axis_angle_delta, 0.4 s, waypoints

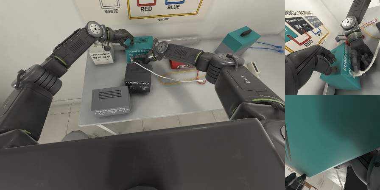R 605 -7 40, 16 99 0, 5 -1 -100, 7, tips 15 28 105, 24 48 105, 3 46 104, -8 36 47, -18 35 43. L 643 4 117, 16 -36 -92, -36 85 -39, 14, tips 13 -27 104, 20 -53 105, 5 -53 105, -8 -34 55, -18 -33 50. Base. Head -7 64. Camera 111 -7 560, 43 -5 -90, -12 -99 0

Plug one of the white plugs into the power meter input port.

right position: 0.1 -0.5 -0.2; rotation: 0.74 0.13 -0.65 0.1; gripper: 1.3; thumb: 0.0 -0.1 -0.1; index: 0.2 0.5 -0.1; middle: -0.2 0.6 0.1; ring: 0.0 0.0 0.0; little: 0.0 -0.1 0.1
left position: 0.1 -0.1 0.1; rotation: 0.13 0.96 -0.24 0.2; gripper: 3.6; thumb: -0.1 2.3 0.2; middle: 0.0 0.0 0.0; ring: 0.0 0.0 0.1; little: 0.1 0.0 0.0
base: 0.0 0.0 0.0
